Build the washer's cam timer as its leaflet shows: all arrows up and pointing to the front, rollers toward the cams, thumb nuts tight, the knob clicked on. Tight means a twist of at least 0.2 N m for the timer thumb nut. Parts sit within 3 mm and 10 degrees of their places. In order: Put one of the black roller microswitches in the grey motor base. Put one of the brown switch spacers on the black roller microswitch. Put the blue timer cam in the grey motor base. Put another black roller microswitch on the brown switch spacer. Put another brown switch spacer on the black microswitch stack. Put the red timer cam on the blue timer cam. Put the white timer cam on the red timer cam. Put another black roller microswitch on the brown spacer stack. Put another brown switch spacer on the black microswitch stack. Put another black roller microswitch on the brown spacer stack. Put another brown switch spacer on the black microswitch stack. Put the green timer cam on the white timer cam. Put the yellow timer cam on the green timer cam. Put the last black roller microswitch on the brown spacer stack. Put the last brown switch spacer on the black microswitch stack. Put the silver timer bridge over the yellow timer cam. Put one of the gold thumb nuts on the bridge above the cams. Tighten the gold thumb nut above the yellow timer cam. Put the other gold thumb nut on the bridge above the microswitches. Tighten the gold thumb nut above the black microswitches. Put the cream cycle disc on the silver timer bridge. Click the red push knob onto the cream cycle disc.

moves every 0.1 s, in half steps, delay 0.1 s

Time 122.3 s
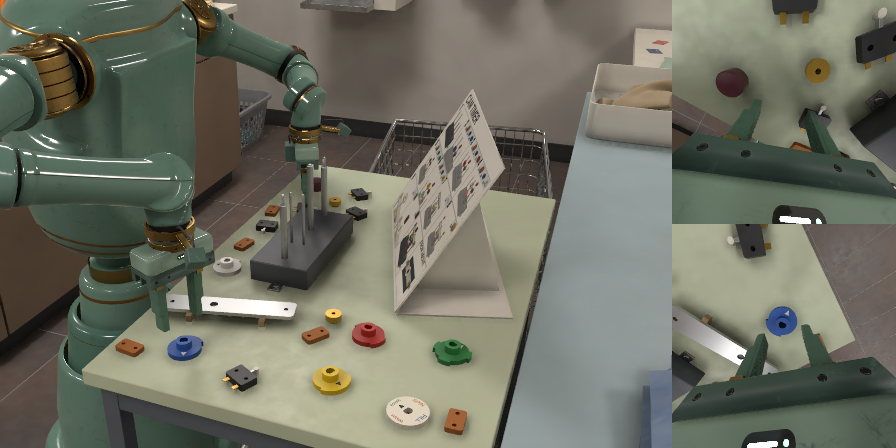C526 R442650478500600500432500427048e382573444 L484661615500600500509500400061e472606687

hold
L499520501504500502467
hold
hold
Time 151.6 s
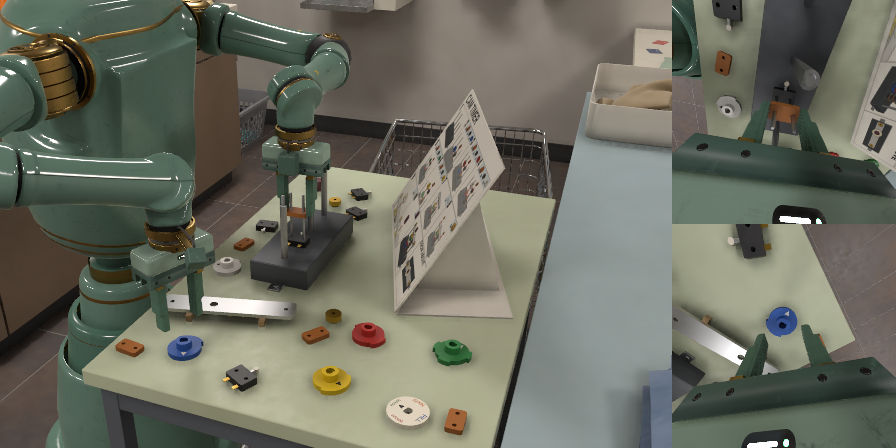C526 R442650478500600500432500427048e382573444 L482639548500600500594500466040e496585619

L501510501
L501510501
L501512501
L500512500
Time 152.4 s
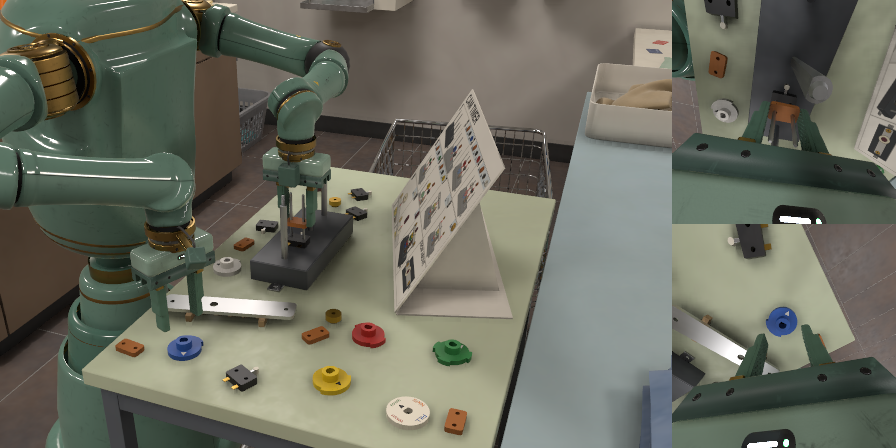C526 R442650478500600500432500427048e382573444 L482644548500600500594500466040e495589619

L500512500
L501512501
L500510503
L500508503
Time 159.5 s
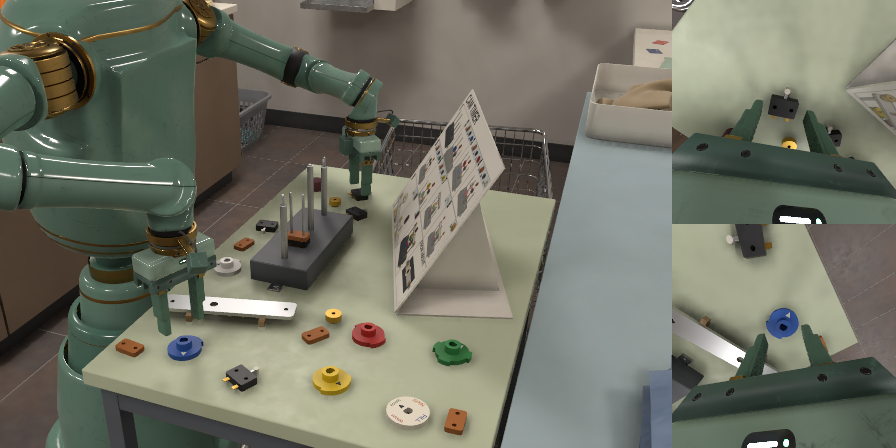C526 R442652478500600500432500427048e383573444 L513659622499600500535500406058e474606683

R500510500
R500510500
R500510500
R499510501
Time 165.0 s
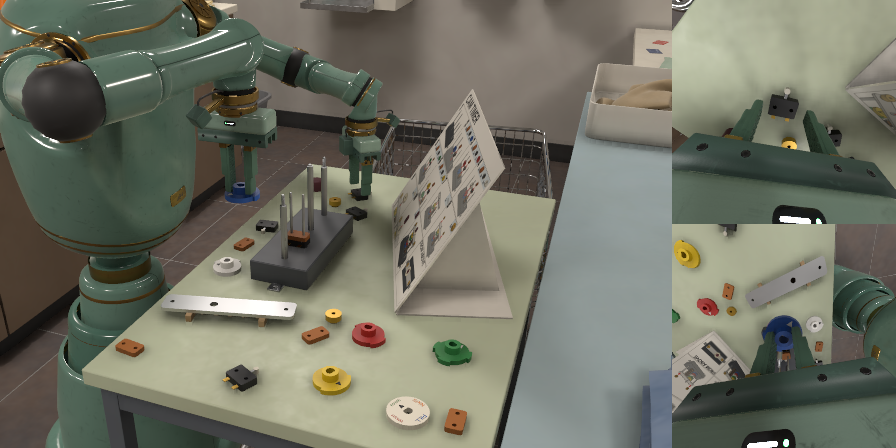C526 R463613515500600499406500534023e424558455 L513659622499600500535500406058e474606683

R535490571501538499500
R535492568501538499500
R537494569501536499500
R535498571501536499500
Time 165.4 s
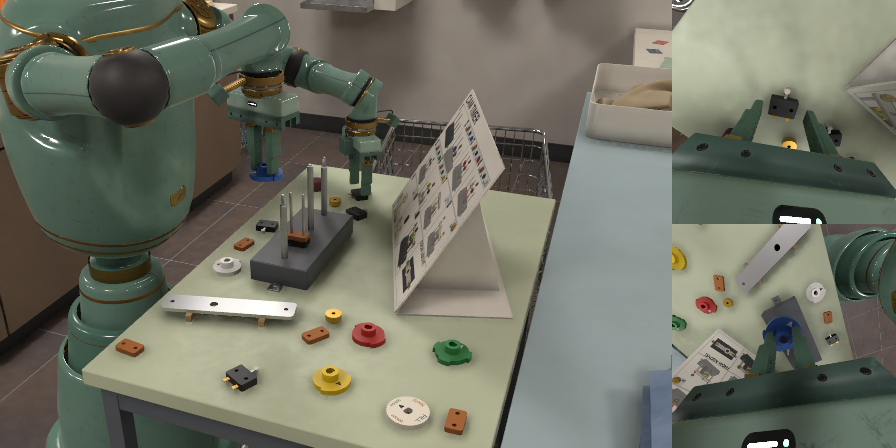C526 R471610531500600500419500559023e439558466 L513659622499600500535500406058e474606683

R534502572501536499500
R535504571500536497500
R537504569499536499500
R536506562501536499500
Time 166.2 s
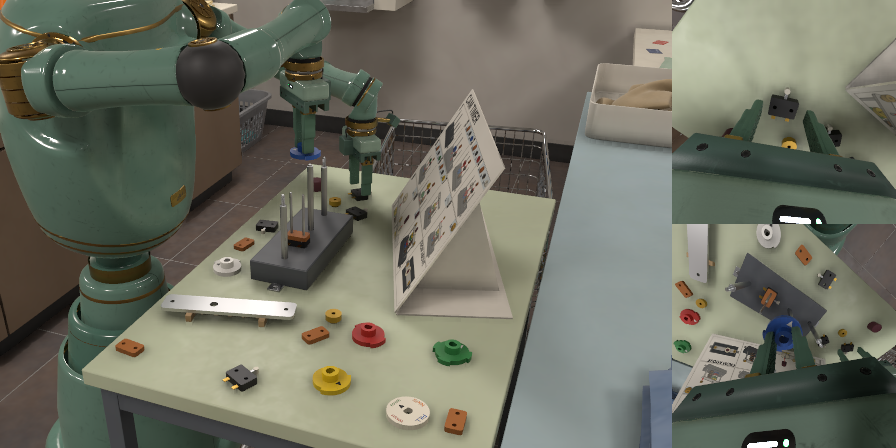C526 R486612558500600500459500591023e458561492 L513659622499600500535500406058e474606683

R507520513500508500500
R504516504
R500510500
hold
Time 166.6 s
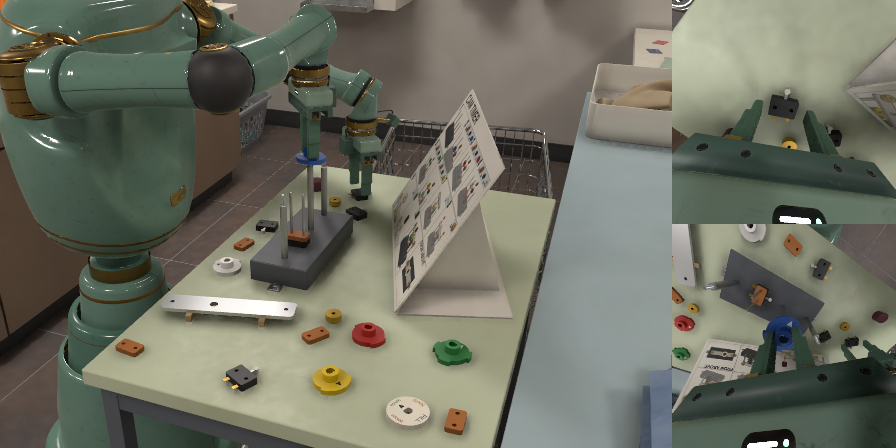C526 R488616562500600500466500594023e459564496 L513659622499600500535500406058e474606683

hold
hold
R499500499500498500500
R499500499500494500500
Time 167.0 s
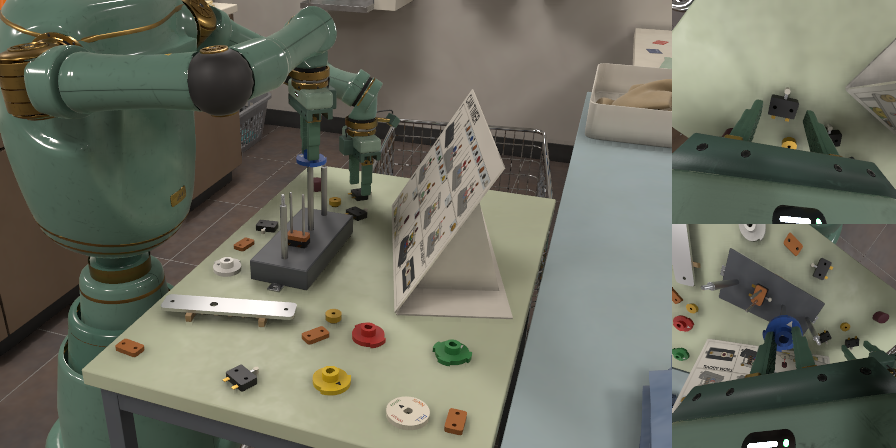C526 R488617562500600500466500594023e459564495 L513659622499600500535500406058e474606683

R499502499
R499504499
R497504500
R497504500
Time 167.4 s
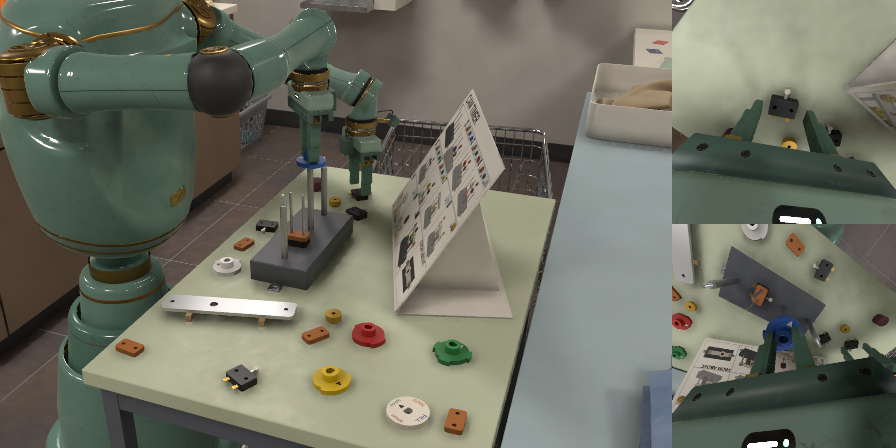C526 R488618562500600500463500593023e459564495 L513659622499600500535500406058e474606683

R500506500
R500506500
R500506500
R500508500
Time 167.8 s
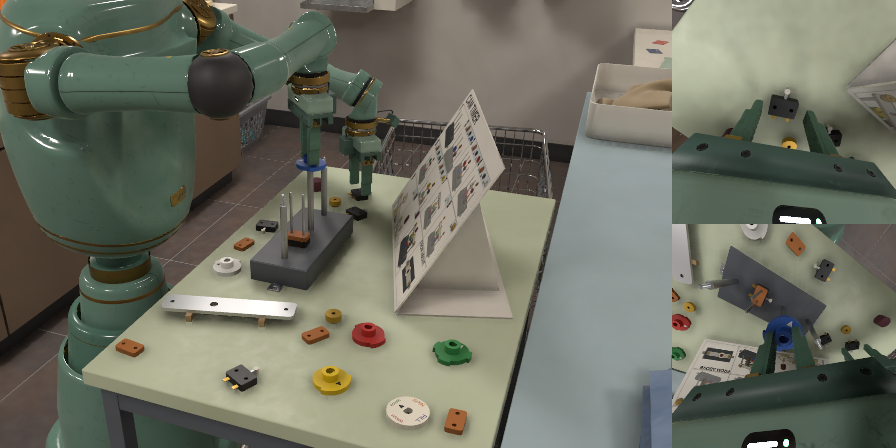C526 R488619562500600500463500593023e459565495 L513659622499600500535500406058e474606683

R500510500
R499510501
R499510501
R500510500
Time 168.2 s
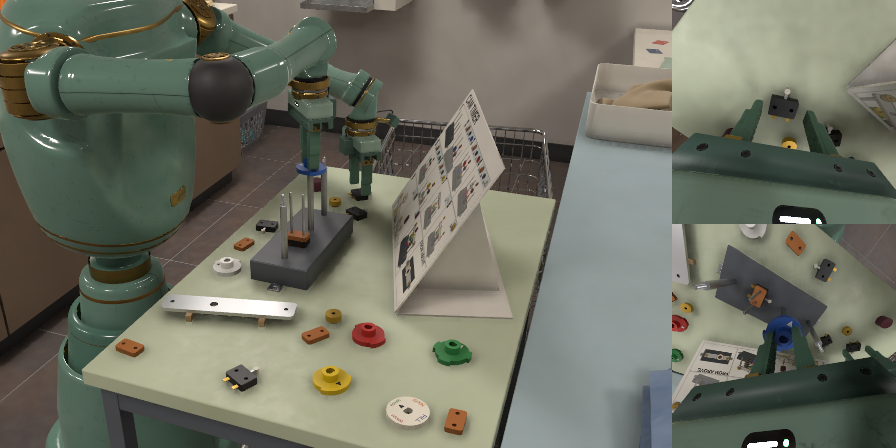C526 R488622562500600500463500593023e460567495 L513659622499600500535500406058e474606683

R500508500
R500508500
R500510500
R500510500
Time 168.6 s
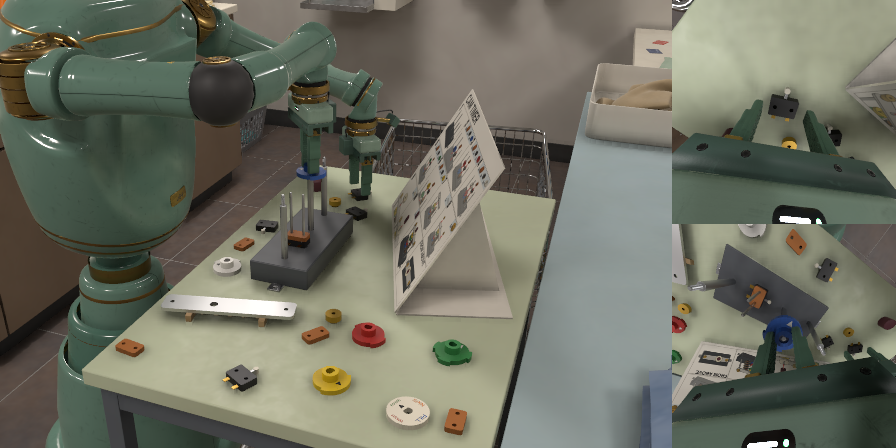C526 R488624562500600500463500593023e460568495 L513659622499600500535500406058e474606683

R499510499
R499510499
R500510500
R500510500
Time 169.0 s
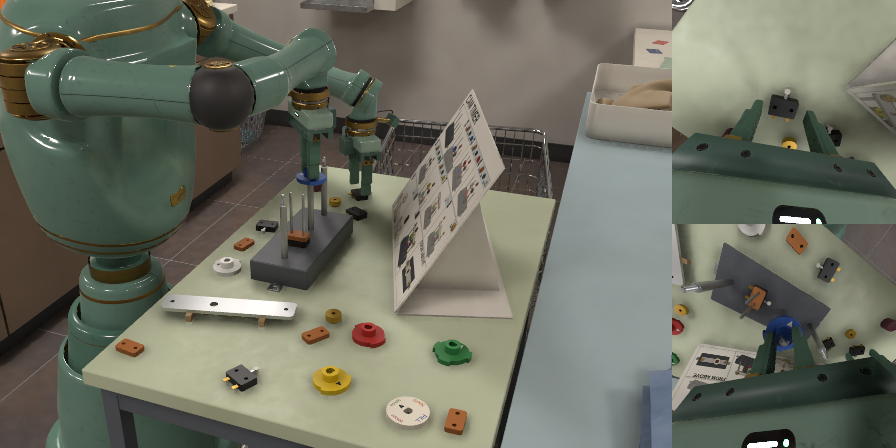C526 R488626561500600500463500593023e460569495 L513659622499600500535500406058e474606683

R500510500
R499508499
R499508499
R500510500
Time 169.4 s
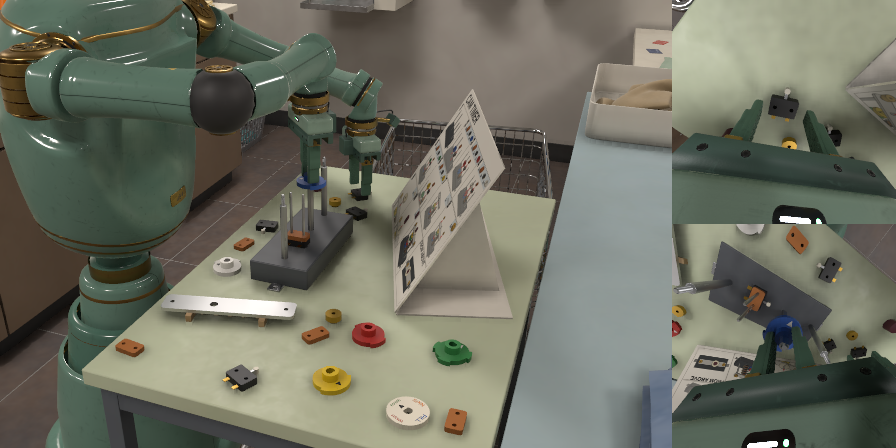C526 R488628561500600500463500593023e460571495 L513659622499600500535500406058e474606683

R500512500
R499510501
R499510501
R499510501
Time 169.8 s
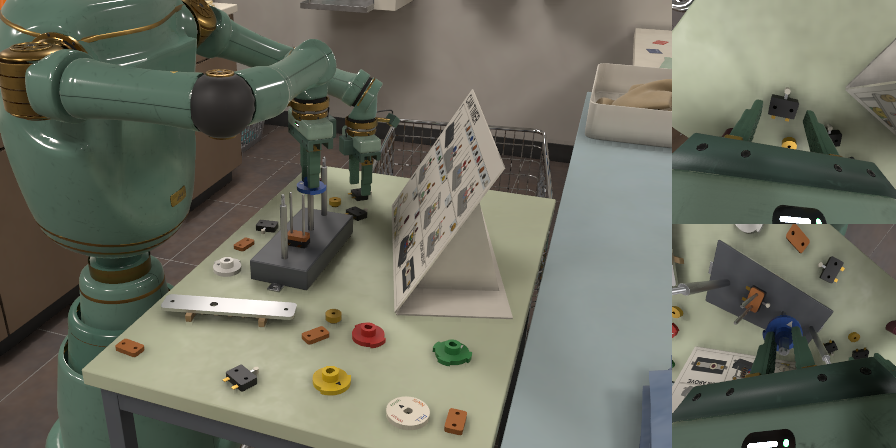C526 R488631562500600500463500593023e460572495 L513659622499600500535500406058e474606683

R499510499
R499508499
R499510501
R499510501
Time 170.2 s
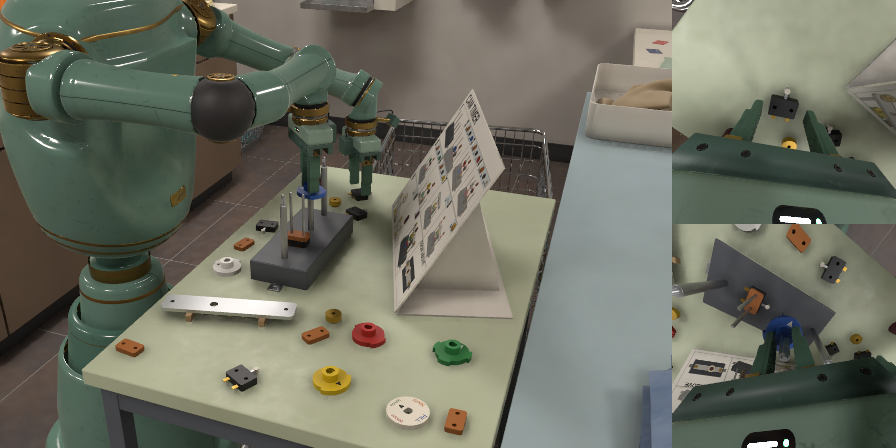C526 R488633561500600500463500593023e460574495 L513659622499600500535500406058e474606683

R500508500
R500508500
R500510500
R500510500
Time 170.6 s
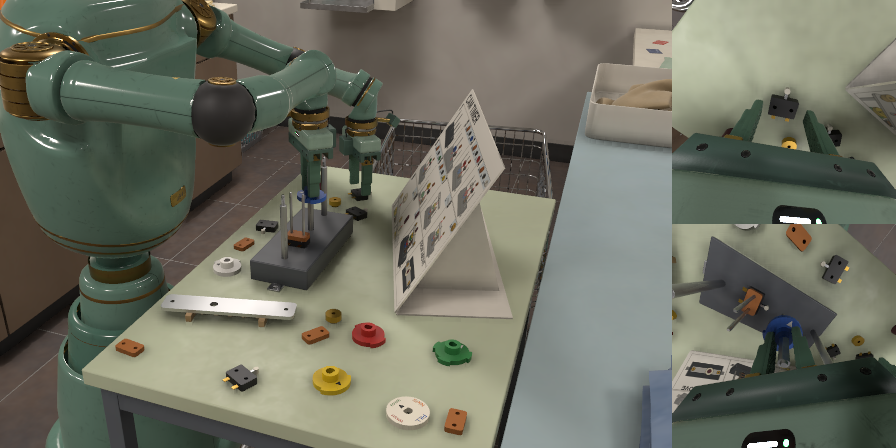C526 R488635562500600500463500593023e460575495 L513659622499600500535500406058e474606683

R499510499
R499512499
R499512501
R499510501
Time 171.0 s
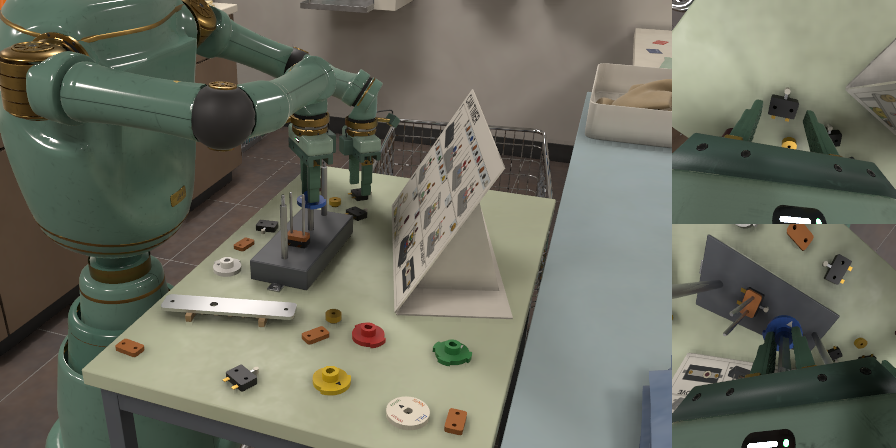C526 R488638561500600500463500593023e460577495 L513659622499600500535500406058e474606683

R500506500
R499504499
R499504499
R500504500
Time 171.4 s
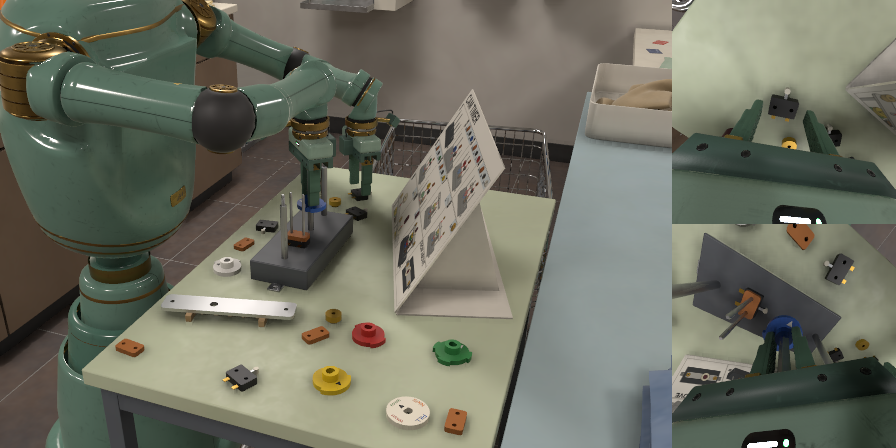C526 R488640561500600500463500593023e460578495 L513659622499600500535500406058e474606683

R500502500
hold
hold
R500500500500498500515
R500500500500498500513
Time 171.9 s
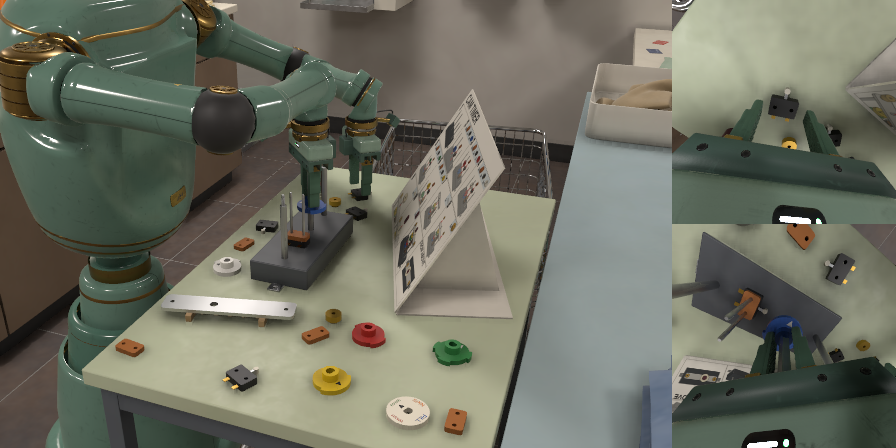C526 R488640562500600500463500593023e459578495 L513659622499600500535500406058e474606683

hold
hold
R497494500
R497484500
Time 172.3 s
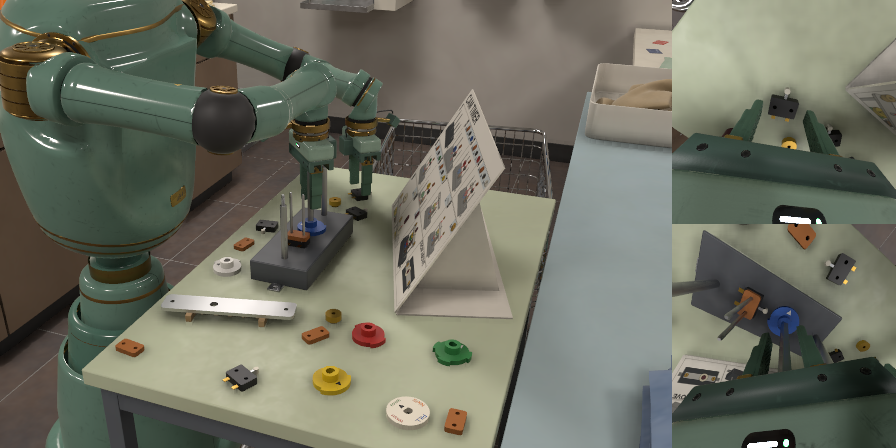C526 R488640561500600500463500593036e460578495 L513659622499600500535500406058e474606683

R500470500
R500454500
R499446501
R501442501
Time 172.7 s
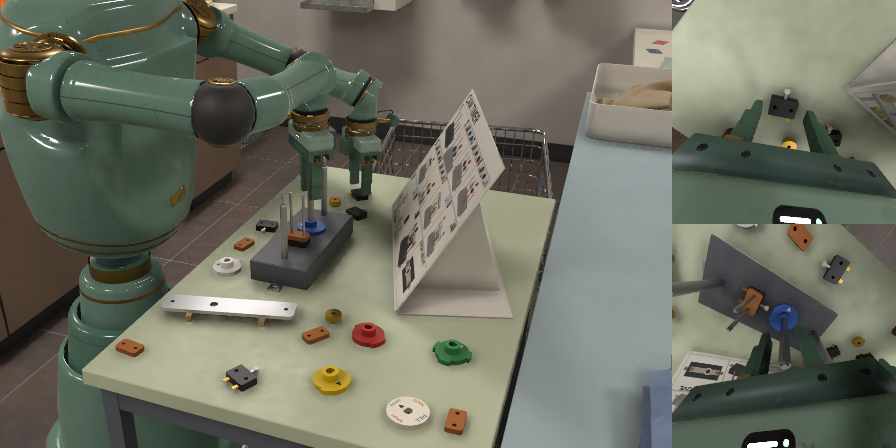C526 R488634561500600500462500593036e460574495 L513659622499600500535500406058e474606683

R501444501
R499446501
R497454500
R499466499
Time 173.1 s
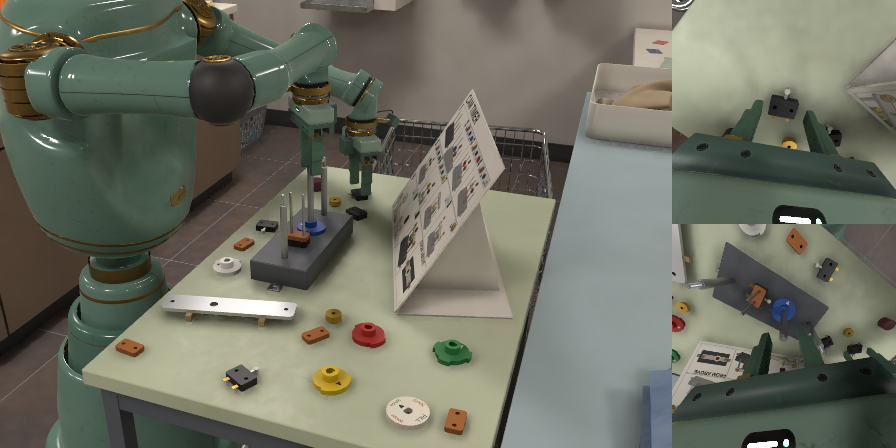C526 R488622562500600500462500593036e460567495 L513659622499600500535500406058e474606683

R499480499
R500490500
hold
hold
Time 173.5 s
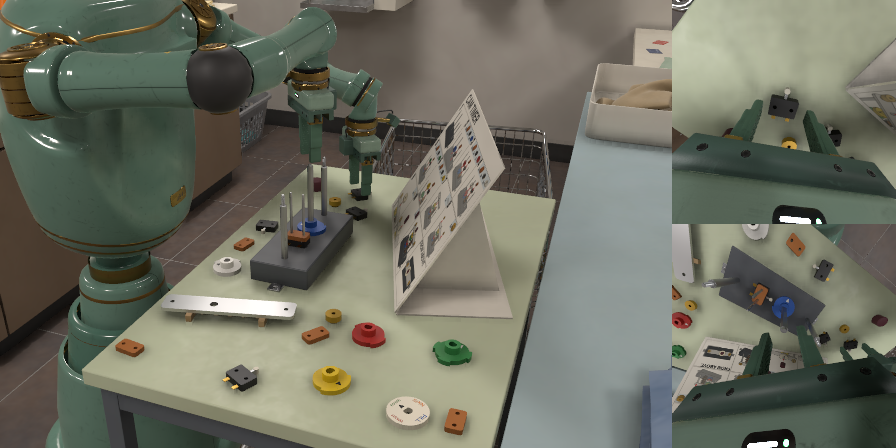C526 R488617562500600500463500593036e459563495 L513659622499600500535500406058e474606683

hold
R497498494500500500522
R495496488e496506487
R492494477
R490492466
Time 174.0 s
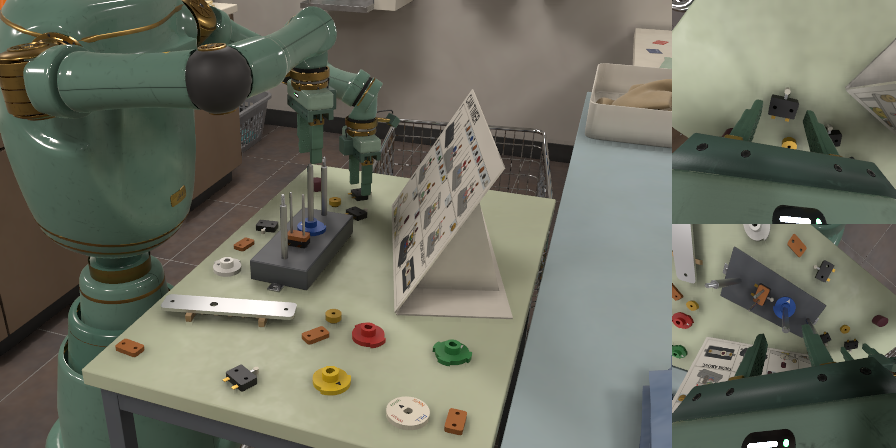C526 R488617561500600500462500593058e459564494 L513659622499600500535500406058e474606683

R488488454500498500500
R485488443500496500500
R483492429500494500500
R481498417500492500500
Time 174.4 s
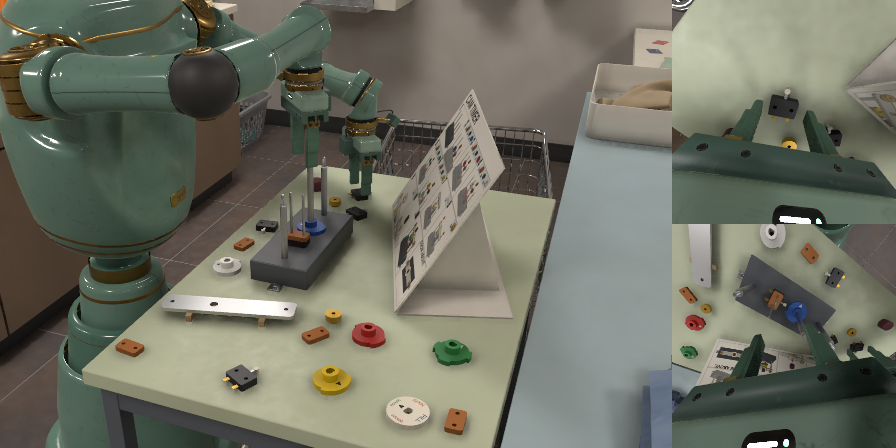C526 R485615551500600500461500592058e455563485 L513659622499600500535500406058e475606683

R478500411500492500500
R477500407499490501500
R479502403499490501500
R479506400499490501500
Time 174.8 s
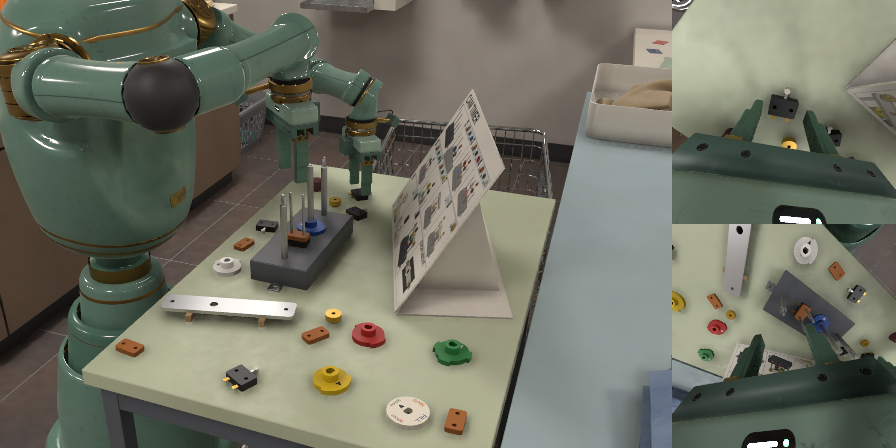C526 R481615532500600501455500589058e444562470 L513659622499600500535500406058e475606683

R480508401500490500500
R479510400499492499500
R479512400497492500500
R480514401499490501500
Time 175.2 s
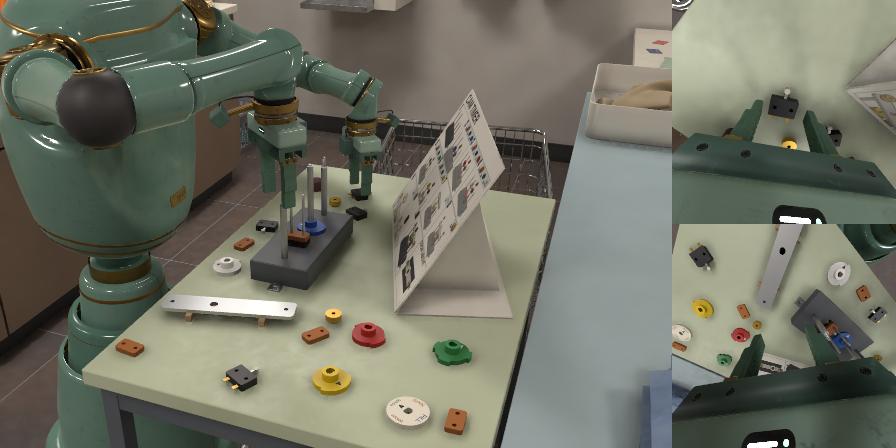C526 R476617510501600501449500586058e428562456 L513659622499600500535500406058e474606683

R479514403499490501500
R478512406500492500500
R478514406500492500500
R480520407499490501500
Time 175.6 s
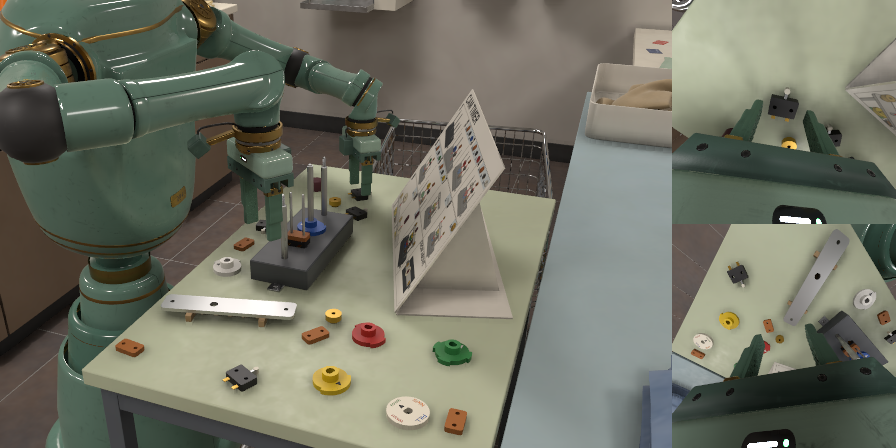C526 R472620489501600501443500582058e412564448 L513659622499600500535500406058e475606683

R481534411497490500500
R482550416499492499500
R486566429500492500500
R488578443499494501500
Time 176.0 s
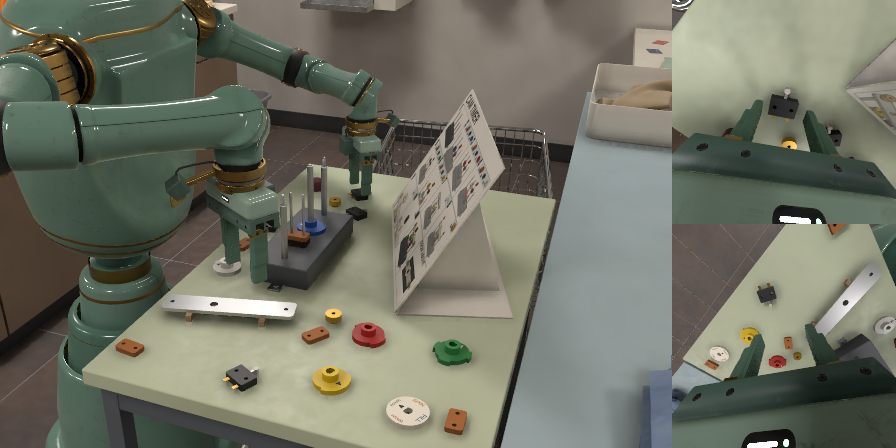C526 R468627470501600501437500578058e399568445 L513659622499600500535500406058e475606683

R495582462497496500500
R498582477499498499500
R499576490
R499566499
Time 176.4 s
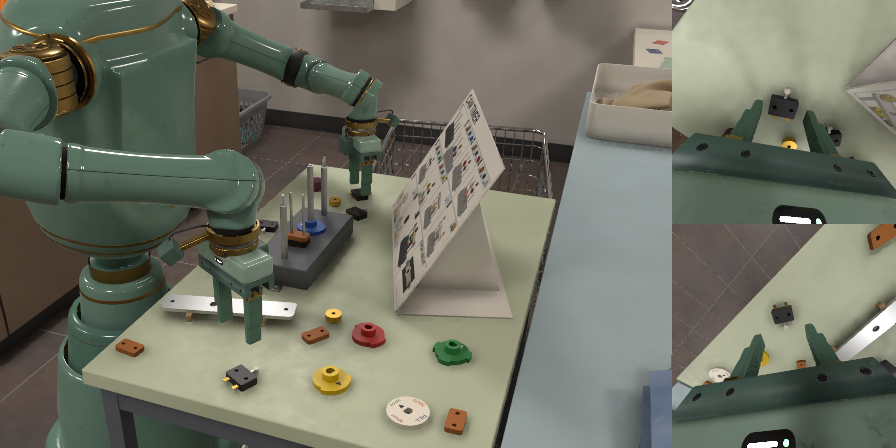C526 R466645460500600500435500576058e397573445 L513659622499600500535500406058e475606683

R497552503
R497538503
R499524501
R500514503
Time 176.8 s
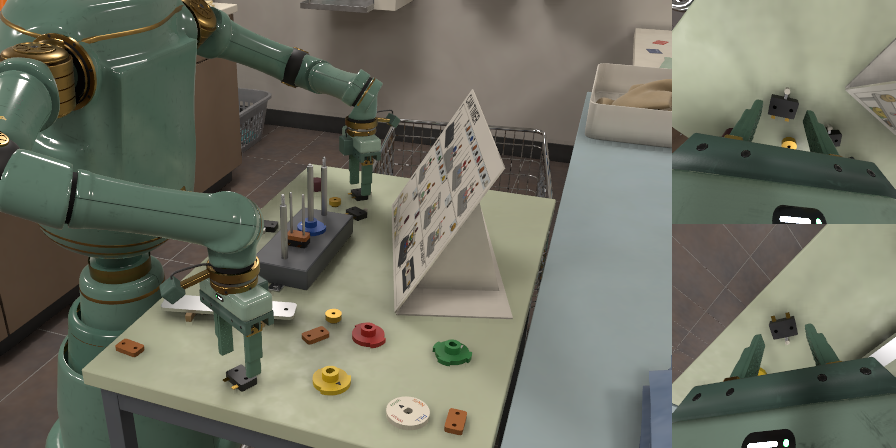C526 R466657460500600500435500576058e399577445 L513659622499600500535500406058e475606683

R500506503
hold
hold
hold
R500504500
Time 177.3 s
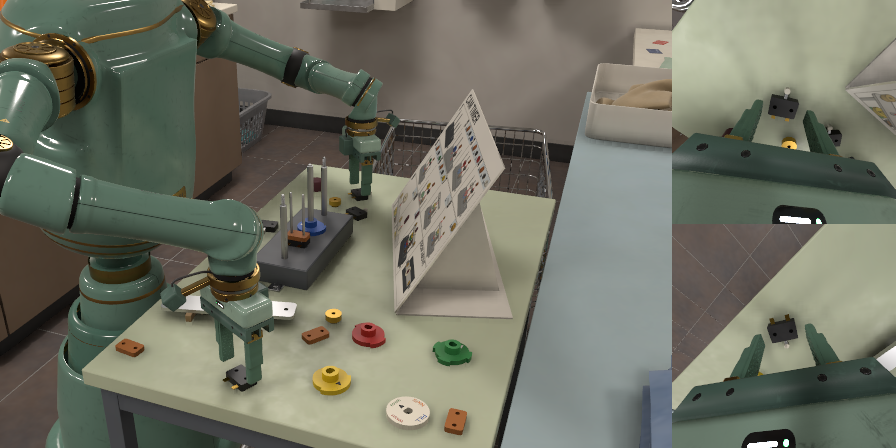C526 R466659460500600500435500576058e400578445 L513659622499600500535500406058e475606683

R501508499500498500500
R501510499
R501510499
R500508500
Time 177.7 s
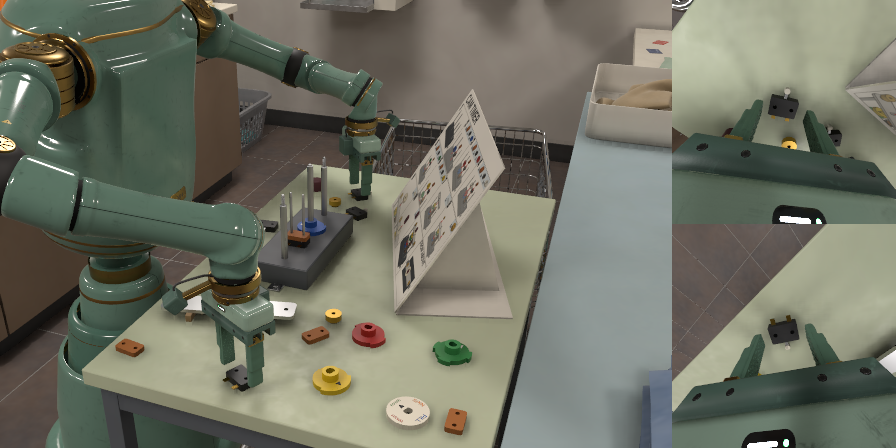C526 R466660460500600500434500575058e400579445 L513659622499600500535500406058e475606683

R500508500
R500506500
R499504499
R499502499
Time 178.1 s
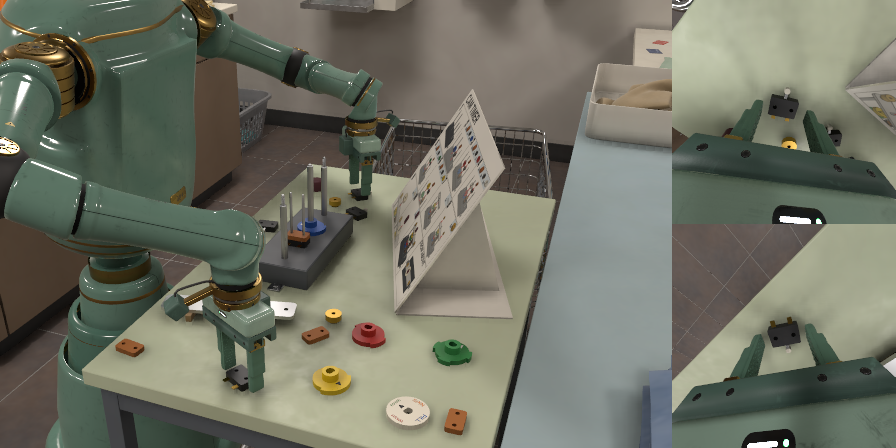C526 R467662460500600500434500575058e401580446 L513659622499600500535500406058e475606683

hold
hold
R499500501500500500470
hold
hold
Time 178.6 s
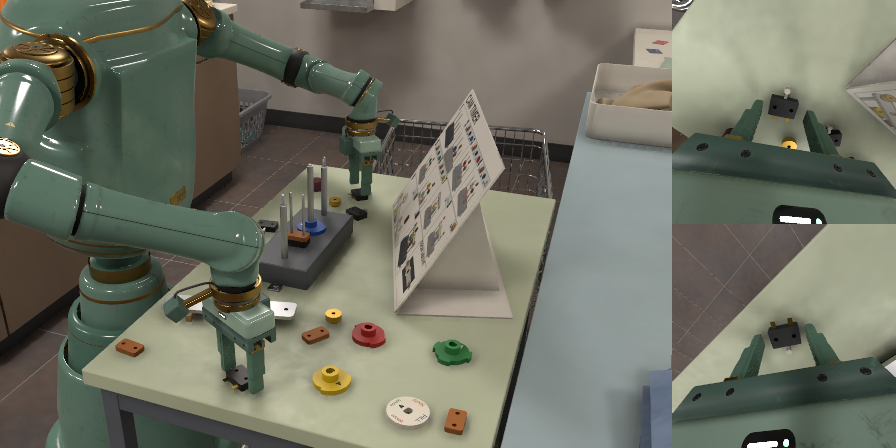C526 R466663460500600500434500575054e401580446 L513659622499600500535500406058e475606683

hold
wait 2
R499494499
R499486499
R500474500
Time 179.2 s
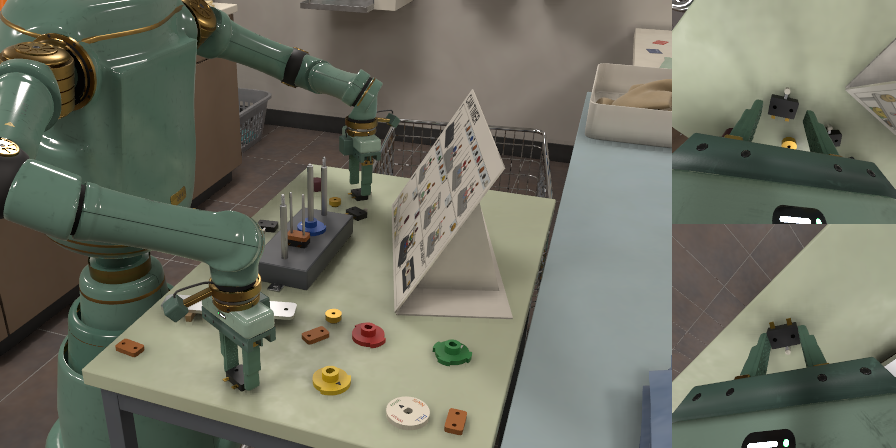C526 R466662460500600500434500575040e401580446 L513659622499600500535500406058e475606683

R500464503
R500450506500496500500
R501440507500492500500
R503430519500490500500
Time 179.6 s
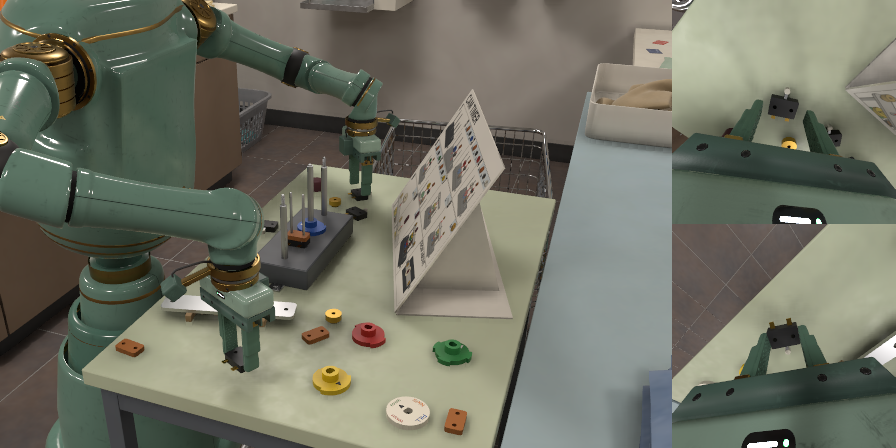C526 R466653461501600500433501574040e399577445 L513659622499600500535500406058e475606683

R506424533501488501500e506468500
R509426551500486503500
R513434567499486501500
R515446578500486500500
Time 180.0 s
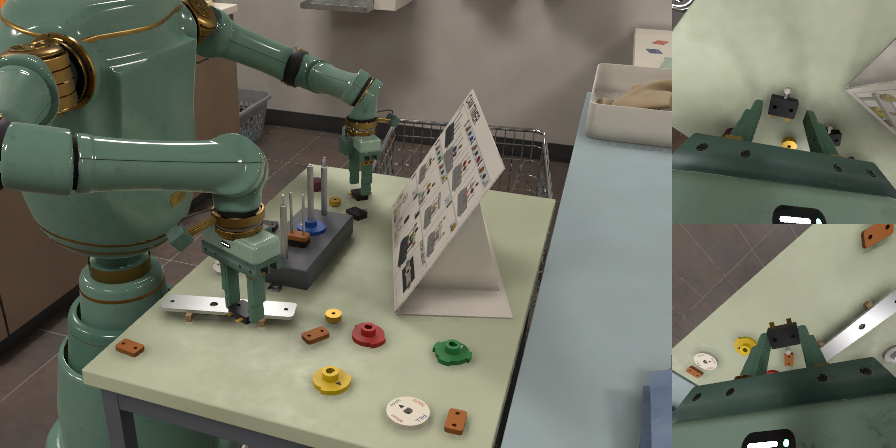C526 R468638469500600500426500567040e400571445 L513659622499600500535500406058e474606683

R518454581501486501500
R518462584501486501500
R518466587500488500500
R519466589501488499500
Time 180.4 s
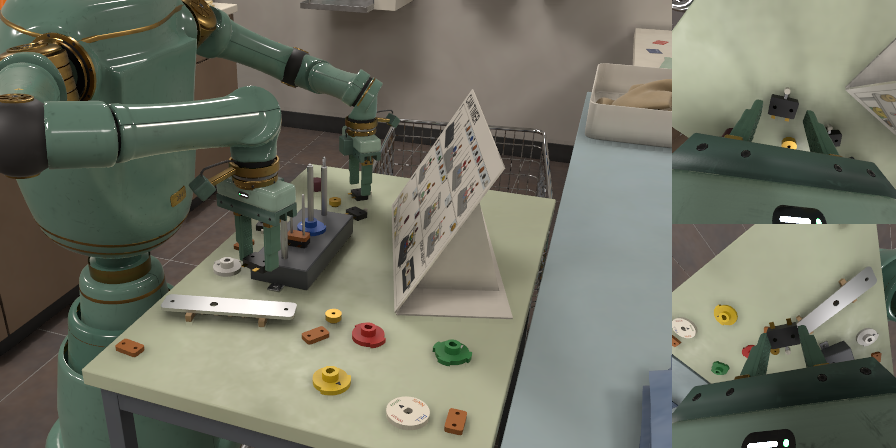C526 R472628487500600500419500559040e409567448 L513659622499600500535500406058e474606683

R520466590501486499500
R519468589501486501500
R517470590501486501500
R517474590501486499500
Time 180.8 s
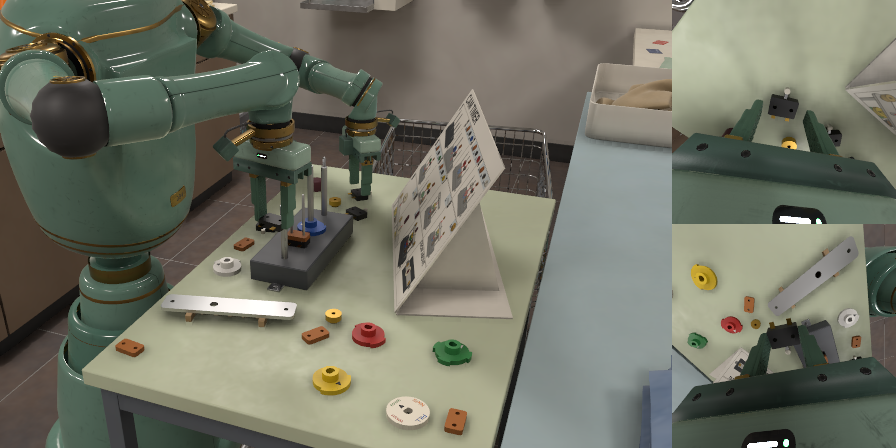C526 R476621506500600500414500551040e423564454 L513659622499600500535500406058e475606683

R514480593501486499500
R513486594500486500500
R512492595500486500500
R512498592501488499500
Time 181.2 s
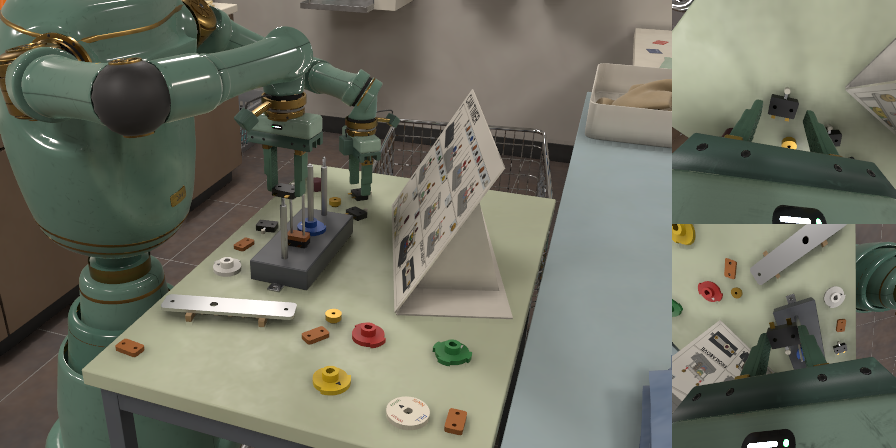C526 R480618526500600499409500542040e438561464 L513659622499600500535500406058e475606683

R508504588501490499500
R505512574501494499500
R506520557501496499500
R504528534
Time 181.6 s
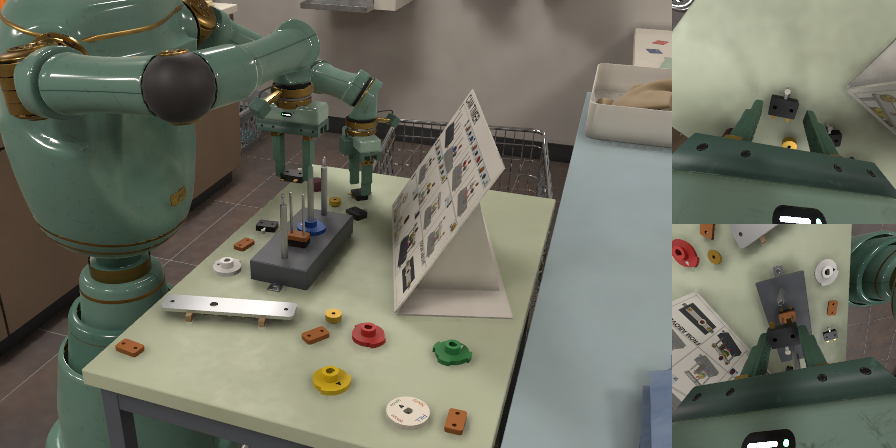C526 R482619544500600500407500536040e450561477 L513659622499600500535500406058e475606683

R502532517
R501524507
R499516501
R499508499
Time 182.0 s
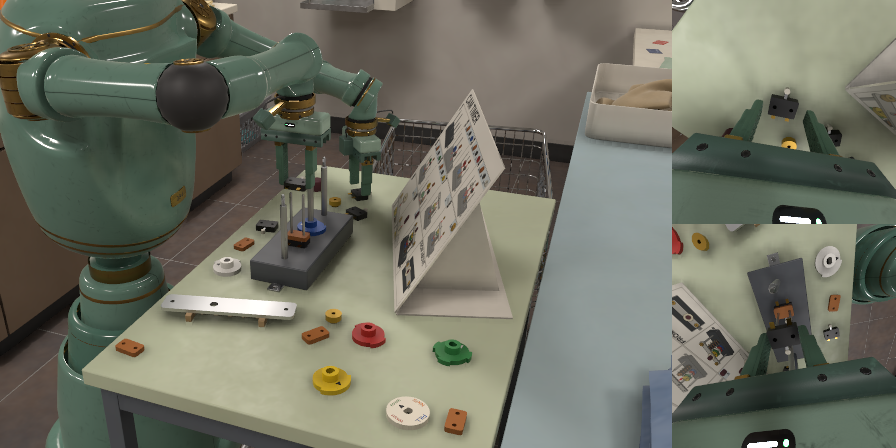C526 R482625547500600500406500535040e453565481 L513659622499600500535500406058e474606683

hold
R500498500
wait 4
R499502499
R499504499
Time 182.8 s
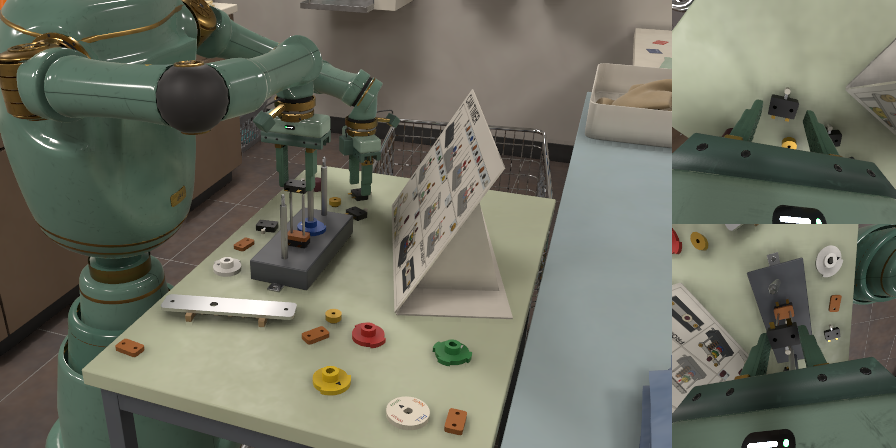C526 R482626547500600500406500535040e453566481 L513659622499600500535500406058e474606683

R500504500
R499504501
R499504501
R499506499
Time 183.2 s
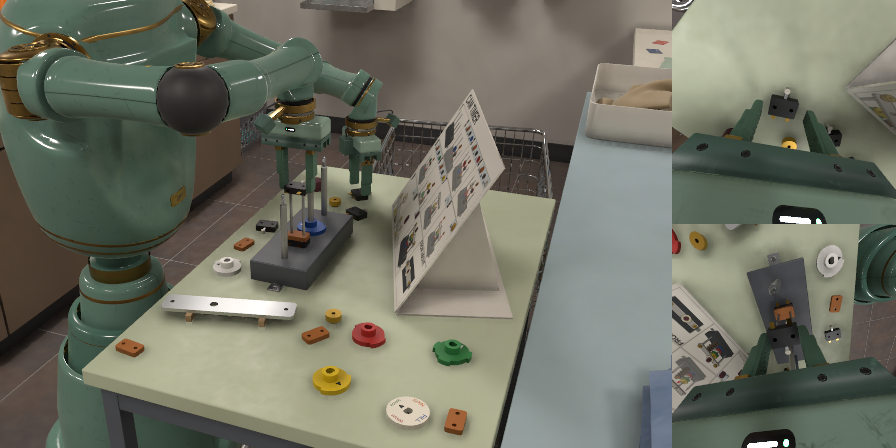C526 R482627547500600500406500535040e453566481 L513659622499600500535500406058e474606683

R499506499
R497506500
R499506501
R500508500
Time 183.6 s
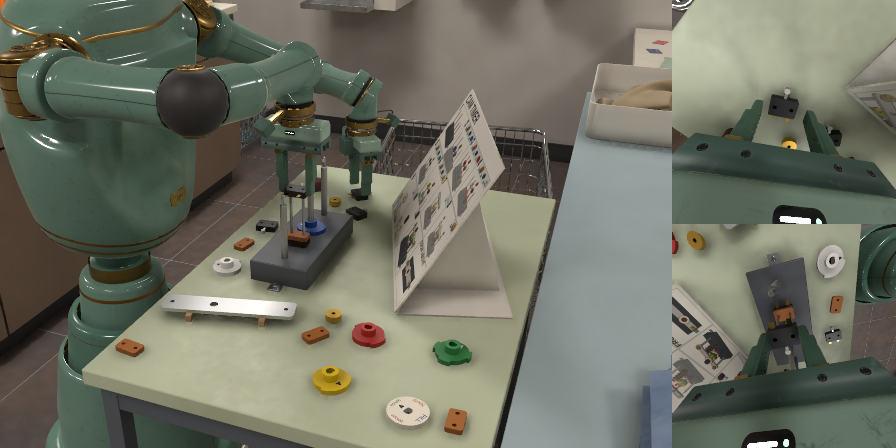C526 R482628547500600500406500535040e453567481 L513659622499600500535500406058e474606683

R500510500
R497510500
R497510500
R499510501
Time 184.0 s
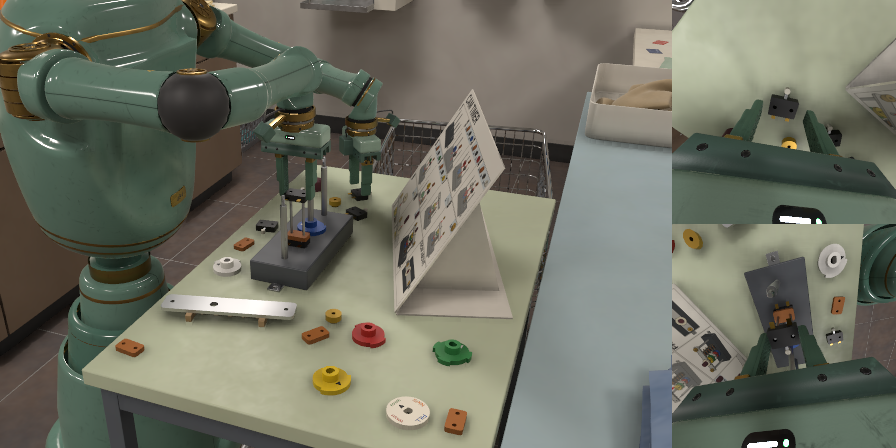C526 R482631547500600500406500535040e453568481 L513659622499600500535500406058e474606683

R500512500
R500512500
R499510499
R497510500
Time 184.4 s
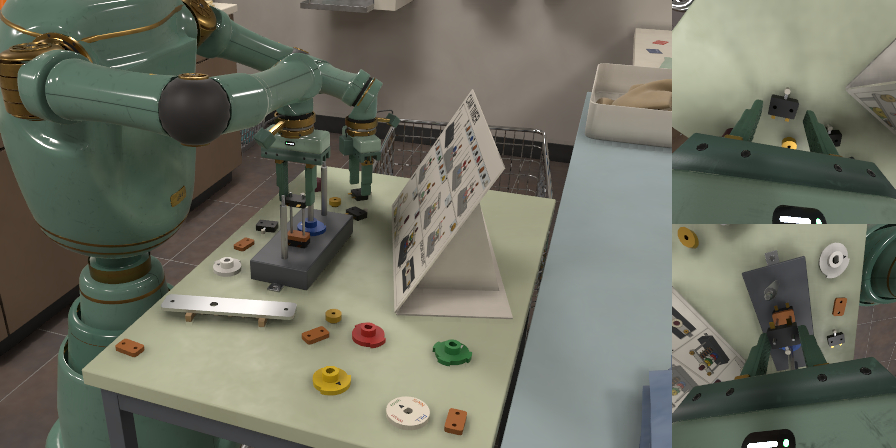C526 R482633547500600500406500535040e453570481 L513659622499600500535500406058e474606683

R500510500
R500512500
R500512500
R499510501
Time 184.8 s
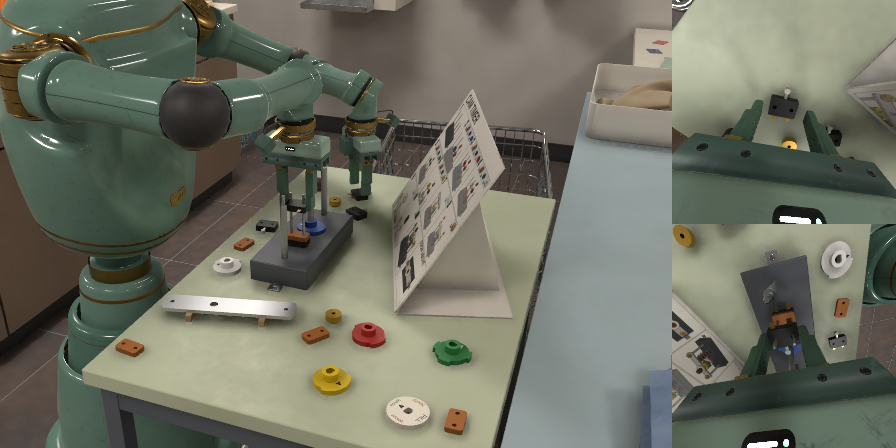C526 R482636547500600500406500535040e453572481 L513659622499600500535500406058e474606683

R497510500
R499510499
R500510500
R500510500
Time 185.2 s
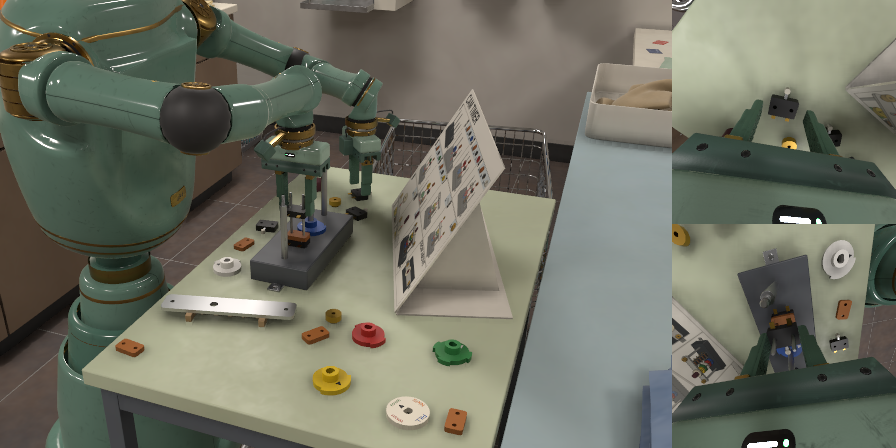C526 R482638547500600500406500535040e453573481 L513659622499600500535500406058e474606683

R500510500
R500510500
R500510500
R499510501
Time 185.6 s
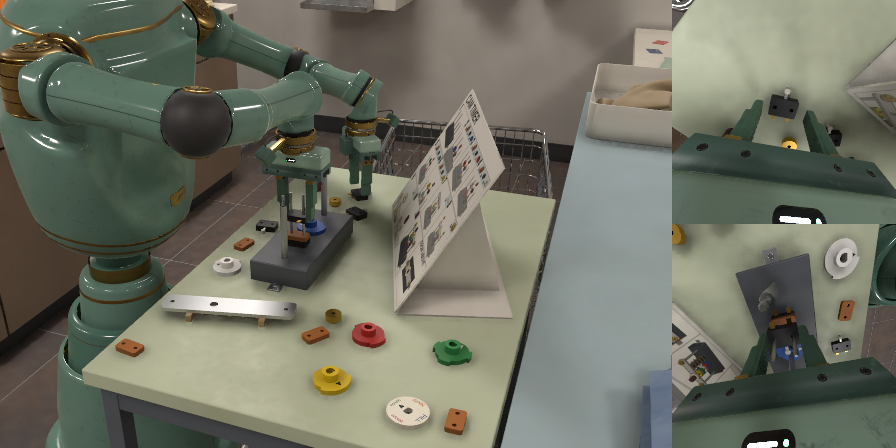C526 R482641547500600500406500535040e453575482 L513659622499600500535500406058e474606683

R499510501
R499510501
R500510500
R500510500
